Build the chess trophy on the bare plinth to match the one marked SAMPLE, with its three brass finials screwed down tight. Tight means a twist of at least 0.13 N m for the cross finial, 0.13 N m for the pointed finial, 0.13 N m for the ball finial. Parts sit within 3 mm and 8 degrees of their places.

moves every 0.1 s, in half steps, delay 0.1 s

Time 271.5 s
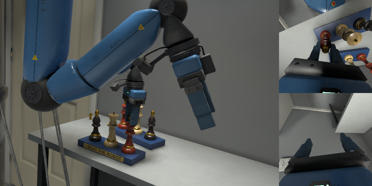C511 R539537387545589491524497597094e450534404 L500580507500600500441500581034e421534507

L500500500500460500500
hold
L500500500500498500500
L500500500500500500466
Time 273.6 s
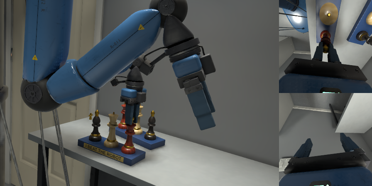C511 R539537387545589491524497597094e450534404 L500580507500600500576500564020e421534507

L500502500502604500500
L500502500502604500500
L500502500500606500500
L500502500500604500500
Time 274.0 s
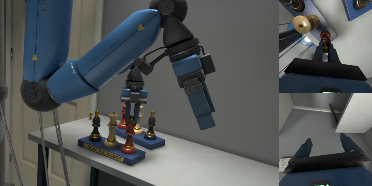C511 R539537387545589491524497597094e450534404 L500580507500600500600500500020e421534507

L500504500500604500500
L500502500500606500500
L500504500500602500500
L500502500500590500500
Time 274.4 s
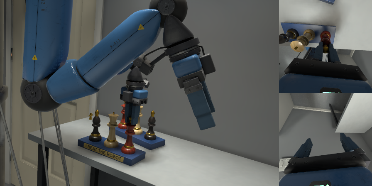C511 R539537387545589491524497597094e450534404 L500580507500600500570500429021e421534507

L500504500500572500500
L500502500500542500500
hold
hold
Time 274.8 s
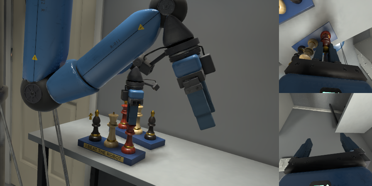C511 R539537387545589491524497597094e450534404 L500580507500600500524500403020e421534507

L500502500500500500514
hold
hold
hold
hold
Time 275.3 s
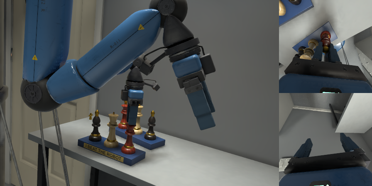C511 R539537387545589491524497597094e450534404 L500581507500600500524500403035e421534507

hold
hold
L498488500
L500472500
L500454500
